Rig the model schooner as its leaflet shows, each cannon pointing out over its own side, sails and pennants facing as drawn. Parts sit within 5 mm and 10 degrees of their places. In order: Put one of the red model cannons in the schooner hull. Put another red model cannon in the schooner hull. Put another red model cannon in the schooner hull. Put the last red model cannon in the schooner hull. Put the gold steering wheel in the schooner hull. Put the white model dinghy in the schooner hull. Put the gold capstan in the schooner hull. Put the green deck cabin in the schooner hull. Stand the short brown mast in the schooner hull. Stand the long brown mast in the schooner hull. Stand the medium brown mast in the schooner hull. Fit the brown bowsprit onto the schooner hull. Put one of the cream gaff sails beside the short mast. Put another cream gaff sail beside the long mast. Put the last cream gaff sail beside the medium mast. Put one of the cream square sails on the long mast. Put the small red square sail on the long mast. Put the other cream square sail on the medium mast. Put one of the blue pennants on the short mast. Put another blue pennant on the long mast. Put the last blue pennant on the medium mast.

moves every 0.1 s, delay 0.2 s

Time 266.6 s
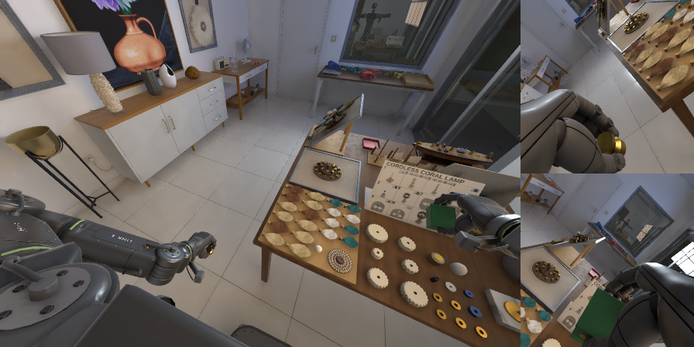C544 R601585302512594532534466588045t513511604i520569605m505569605r492536547l482536542e626550200 L455652312503600508465509407015t512477604i519449605m505450605r491464547l482465543e385565288

B509553489
B508549489
B507545490
B506541491
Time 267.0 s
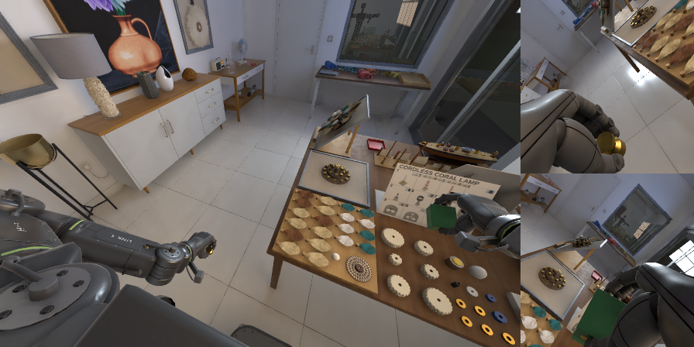C544 R601585302512594532534466588045t512511604i520569605m505569605r492536547l482536542e626550201 L455652312503600508465509407014t511477604i520449605m505450605r491464547l482465543e385565288

B506538492
B505534493
Rt502517497 Lt501489497 B505529494
B504524495
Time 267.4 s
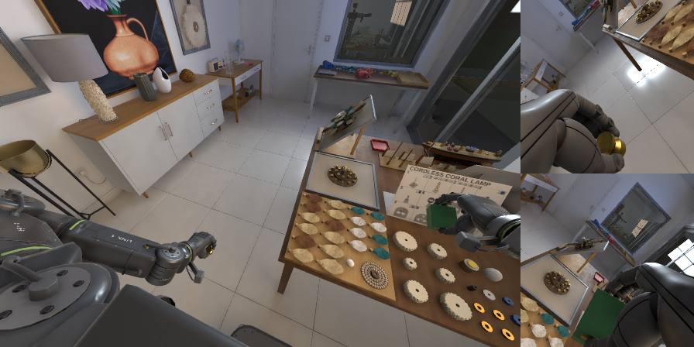C544 R601585302512594532534466588045t512511604i520569605m505569605r492536547l482536542e624550201 L455652312503600508465509407014t511477604i520449605m505450605r491464547l482465543e384565289

B503520495
B502515496
B502510498
B501505499
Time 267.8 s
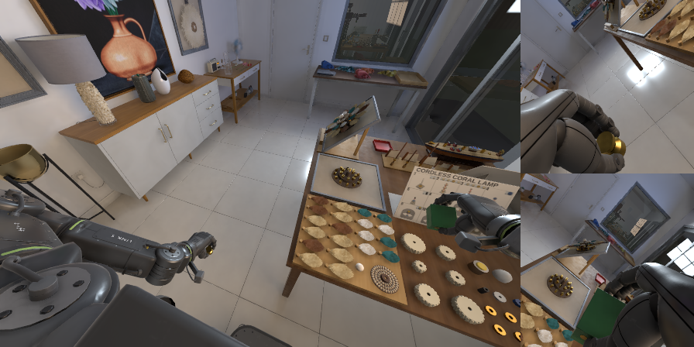C544 R601585302512594532534466588045t513511604i520569605m505569605r492536547l482536542e625550200 L455652312503600508465509407014t511477604i520449605m505450605r491464547l482465543e385565289

B500503498
B500505494
B500510488
Lt502489497i499505498 B499515482
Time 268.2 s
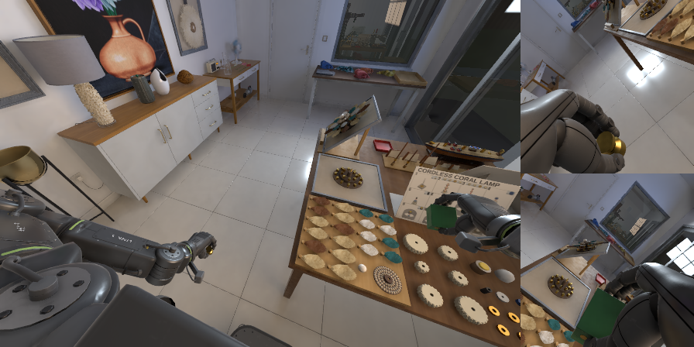C544 R601585302512594532534466588045t513511604i520569605m505569605r492536547l482536542e626550200 L455652312503600508465509407014t511477604i520449605m505450605r491464547l482465543e385565288

B499521476
B500526469
B500531463
B500535458
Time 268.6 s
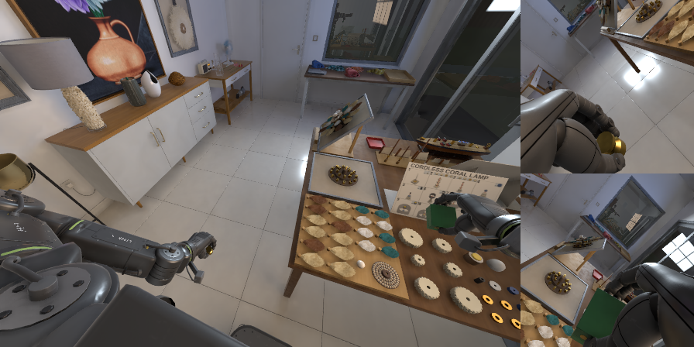C544 R601585302512594532534466588045t513511604i520569605m505569605r492536547l482536542e624550201 L454652312503600508465509407014t512477604i520449605m505450605r491464547l482465543e384565289

B500539452
B500544447
B501548443
B501552438
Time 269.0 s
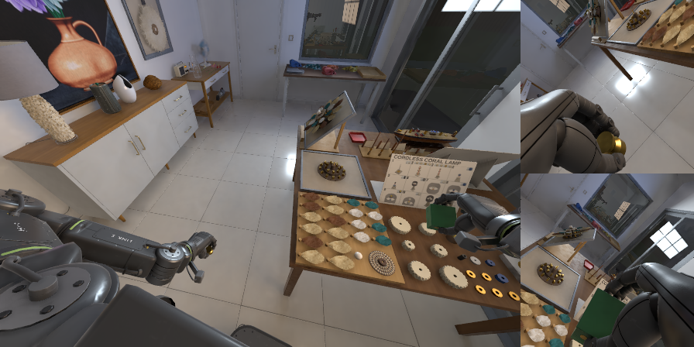C544 R601585302512594532534466588045t513511604i520569605m505569605r492536547l482536542e625550201 L455652312503600508465509407014t512477604i520449605m505450605r491464547l482465543e384565289

B501555434
B501558430
B502560427
B502562425
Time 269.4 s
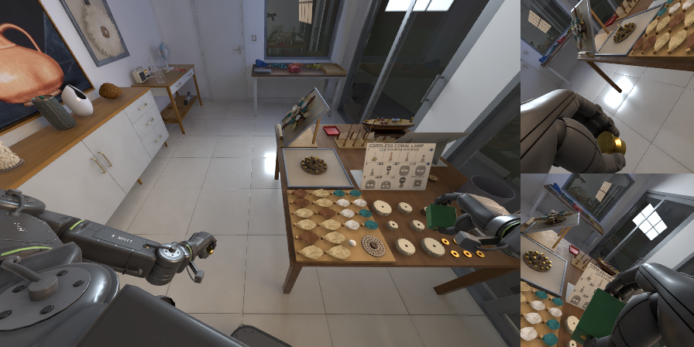C544 R601585302512594532534466588045t513511604i520569605m505569605r492536547l482536542e625550201 L455652312503600508465509407014t512477604i520449605m505450605r491464547l482465543e384565289

B502564423
B502566421
B502567419
B502568419
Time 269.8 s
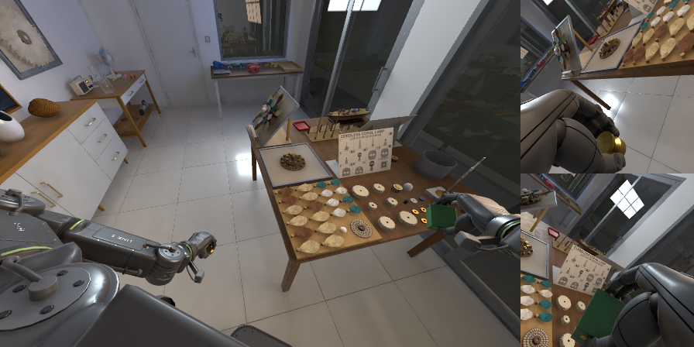C544 R601585302512594532534466588045t513511604i520569605m505569605r492536547l482536542e625550201 L455652312503600508465509407014t512477604i520449605m505450605r491464547l482465543e385565289

B502568419
B502567419
B503567420
B502566421
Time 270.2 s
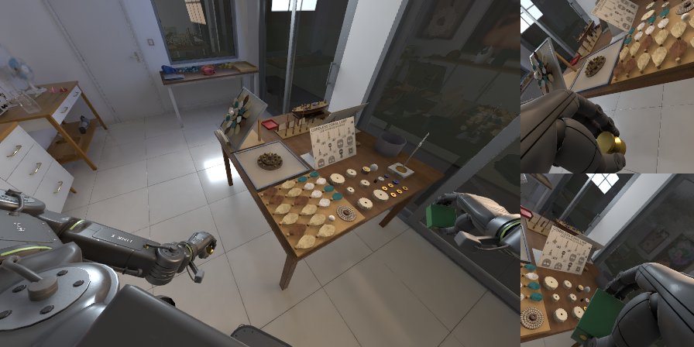C544 R601585302512594532534466588045t513511604i520569605m505569605r492536547l482536542e626550201 L455652312503600508465509407014t512477604i520449605m505450605r491464547l482465543e385565289

B502564423
B502562425
B502560428
B501557431
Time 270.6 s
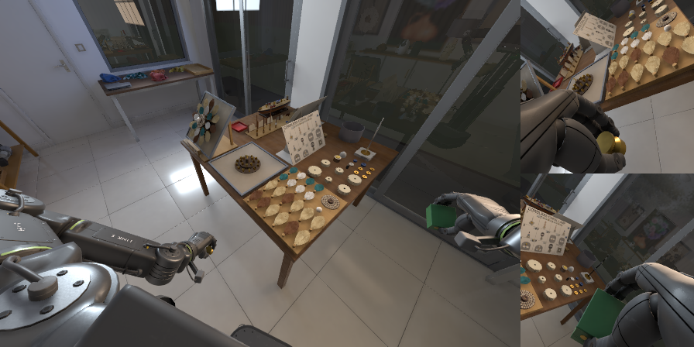C544 R601585302512594532534466588045t513511604i520569605m505569605r492536547l482536542e626550201 L455652312503600508465509407014t512477604i520449605m505450605r491464547l482465543e385565289

B501554435
B501551439
B501547444
B500543448
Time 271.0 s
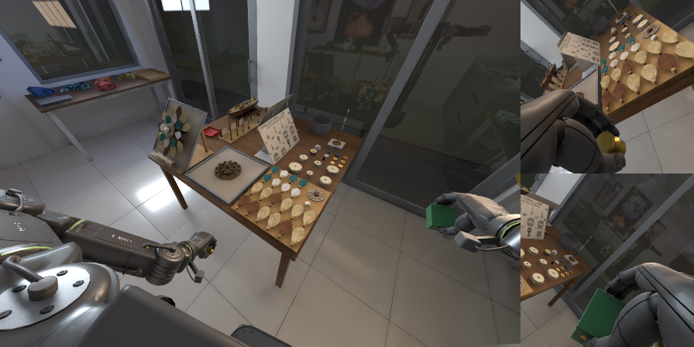C544 R601585302512594532534466588045t513511604i520569605m505569605r492536547l482536542e626550201 L455652312503600508465509407014t512477604i520449605m505450605r491464547l482465543e385565289

B500539453
B500534459
B500529465
B500525470
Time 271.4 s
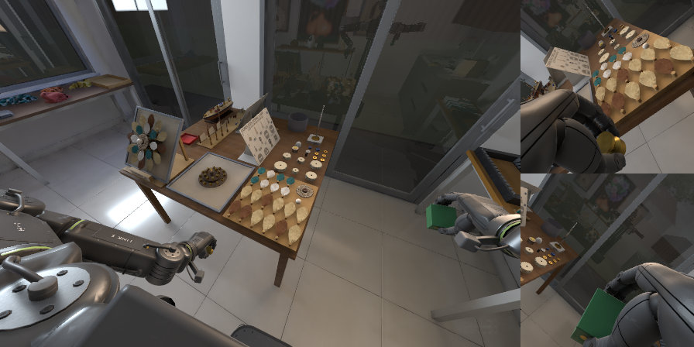C544 R601585302512594532534466588045t513511604i520569605m505569605r492536547l482536542e626550201 L455652312503600508465509407014t512477604i520449605m505450605r491464547l482465543e385565288

B499520476
B499514483
B500509489
hold
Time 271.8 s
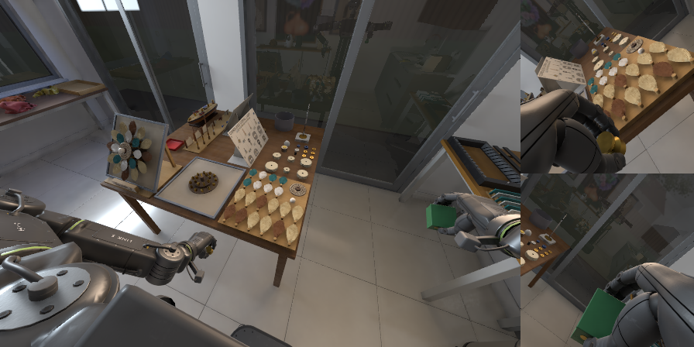C544 R601585302512594532534466588045t513511604i520569605m505569605r492536547l482536542e626550200 L455652312503600508465509407014t512477604i520449605m505450605r491464547l482465543e385565288

B500502499
B500504501
B500507500
Lt499489497i499504499 B500510500
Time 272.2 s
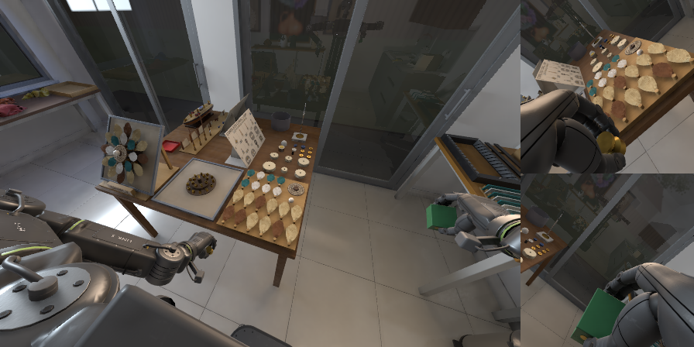C544 R601585302512594532534466588045t513511604i520569605m505569605r492536547l482536542e626550201 L455652312503600508465509407014t512477604i520449605m505450605r491464547l482465543e385565288

B500514500
B499518500
B499521500
B500523500
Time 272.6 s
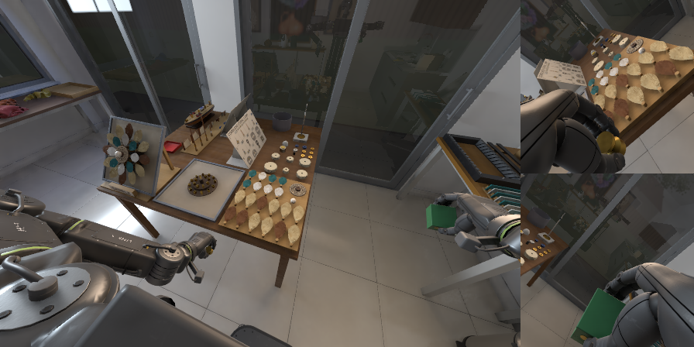C544 R601585302512594532534466588045t513511604i520569605m505569605r492536547l482536542e625550201 L455652312503600508465509407014t512476604i520449605m505450605r491464547l482465543e384565289

B500526500
B499529500
B499532500
B500535500
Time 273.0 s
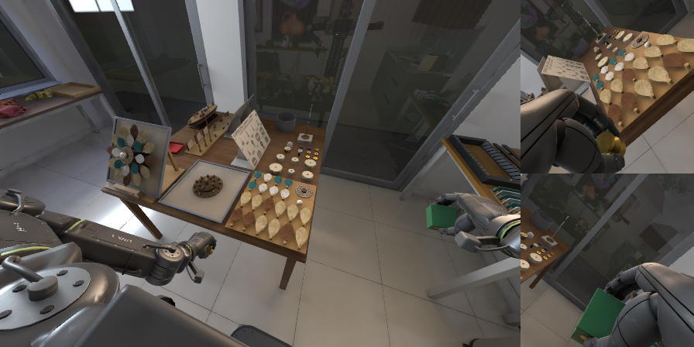C544 R601585302512594532534466588045t513511604i520569605m505569605r492536547l482536542e625550201 L455652312503600508465509407014t511476604i520449605m505450605r491464547l482465543e384565289

B500538500
B499541500
B499543499
B500545499
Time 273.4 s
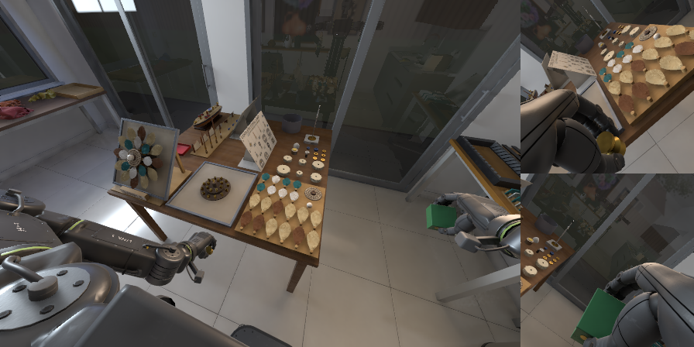C544 R601585302512594532534466588045t513511604i520569605m505569605r492536547l482536542e625550201 L455652312503600508465509407014t511476604i520449605m505450605r491464547l482465543e384565289

Lt501489497i499505499 B500548500
Rt503517498i499491500m499491498 B499551500
B499553500
B499554500
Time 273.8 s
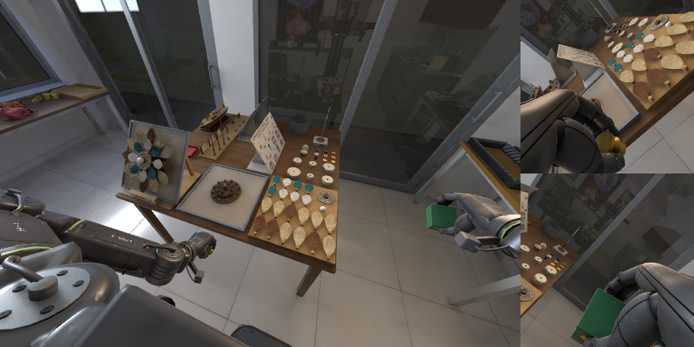C544 R601585302512594532534466588045t513511604i520569605m505569605r492536547l482536542e625550201 L455652312503600508465509407014t511476604i520449605m505450605r491464547l482465543e384565289

B499556500
Rt500518497m500492498 B499558500
B499560500
B499562499
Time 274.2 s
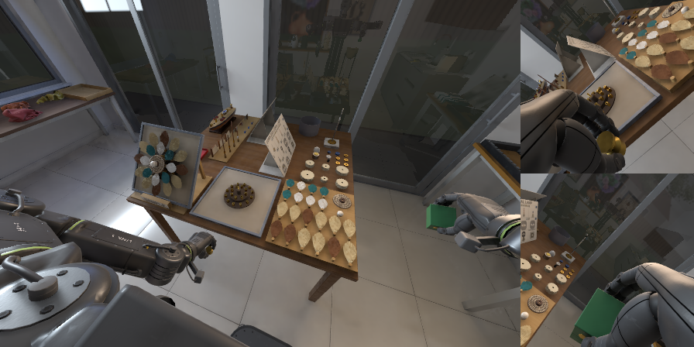C544 R601585302512594532534466588045t514511605i520569606m505569605r492536547l482536542e622550202 L455652312503600508465509407014t512476604i520449605m505450605r491464547l482465543e382565289

B499564499
B499565500
B499565500
Rt499517497 B499566500
